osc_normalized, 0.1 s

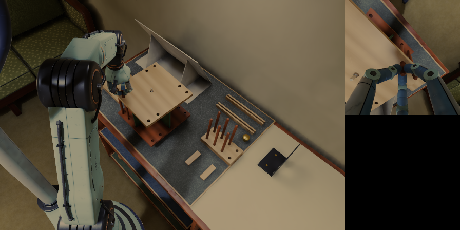R 359 357 1084, 0 2 -100, -27 96 2, 7, tips 0 -11 147, 10 5 147, -10 5 148. Base. Camera 62 -248 1876, 38 40 -83, 73 -69 0

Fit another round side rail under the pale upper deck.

[0.000, -0.001, -0.036, 0.000, 0.000, 0.000, 1.00, 0.000, 0.000, 0.000, 0.000, 0.000, 0.000, 0.000, 0.000, 0.000, 0.000, 0.000, 0.000]
